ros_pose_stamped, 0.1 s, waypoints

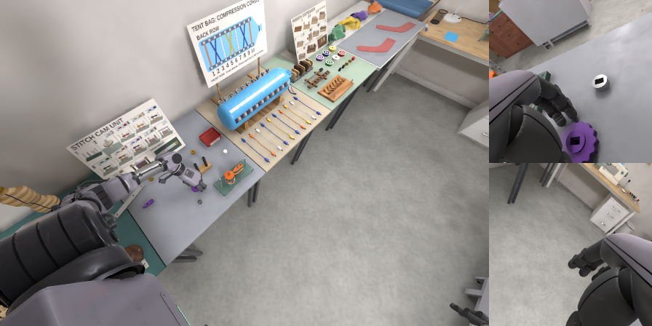R 455 -425 329, 0 0 -100, 100 0 0, 96, tips 15 -12 123, 26 105 124, 5 106 125, -16 106 122, -40 102 103. L 263 464 15, 0 0 -100, -43 90 0, 57, tips 15 -11 124, 24 -83 125, 5 -83 125, -11 -40 66, -27 -38 59. Base. Head 45 62. Camera 205 45 916, 33 33 -88, 71 -71 0
right_pose: {position: {x: 0.4550, y: -0.4249, z: 0.3288}, orientation: {x: 0.707, y: 0.707, z: 0.000, w: 0.000}}
right_gripper: {position: 0.0960}
right_thumb: {thumb_x: 0.0150, thumb_y: -0.0120, thumb_z: 0.1231}
right_index: {index_x: 0.0259, index_y: 0.1054, index_z: 0.1244}
right_middle: {middle_x: 0.0050, middle_y: 0.1062, middle_z: 0.1253}
right_ring: {ring_x: -0.0161, ring_y: 0.1062, ring_z: 0.1217}
right_little: {little_x: -0.0397, little_y: 0.1020, little_z: 0.1032}
left_pose: {position: {x: 0.2625, y: 0.4636, z: 0.0151}, orientation: {x: 0.219, y: -0.976, z: -0.001, w: 0.002}}
left_gripper: {position: 0.0572}
left_thumb: {thumb_x: 0.0149, thumb_y: -0.0108, thumb_z: 0.1244}
left_index: {index_x: 0.0238, index_y: -0.0828, index_z: 0.1251}
left_middle: {middle_x: 0.0050, middle_y: -0.0832, middle_z: 0.1254}
left_ring: {ring_x: -0.0113, ring_y: -0.0403, ring_z: 0.0661}
left_little: {little_x: -0.0271, little_y: -0.0380, little_z: 0.0593}
base: {forward: 0.0000, left: 0.0000, turn_left: 0.000}
head: {pan: 0.786, tilt: 1.083}

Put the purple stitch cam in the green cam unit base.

right_pose: {position: {x: 0.4545, y: -0.4249, z: 0.3280}, orientation: {x: 0.707, y: 0.707, z: 0.000, w: 0.000}}
left_pose: {position: {x: 0.2630, y: 0.4640, z: 0.0146}, orientation: {x: 0.220, y: -0.976, z: -0.001, w: 0.001}}
left_gripper: {position: 0.0464}
left_thumb: {thumb_x: 0.0149, thumb_y: -0.0168, thumb_z: 0.1244}
left_index: {index_x: 0.0233, index_y: -0.0783, index_z: 0.1251}
left_middle: {middle_x: 0.0050, middle_y: -0.0788, middle_z: 0.1253}
left_ring: {ring_x: -0.0115, ring_y: -0.0402, ring_z: 0.0654}
left_little: {little_x: -0.0272, little_y: -0.0380, little_z: 0.0594}
base: {forward: -0.0001, left: -0.0001, turn_left: 0.001}
head: {pan: 0.788, tilt: 1.080}
